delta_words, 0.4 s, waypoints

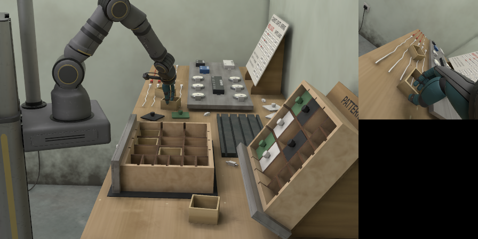R -38 550 1874, 0 100 7, 24 -7 97, 20, tips 12 23 104, 18 56 105, 3 55 105. Base. Camera 593, 0 32 95, 100 -1 0

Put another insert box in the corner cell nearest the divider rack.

R down 2 tipright 1 close 7t500505500i500496500m500496500
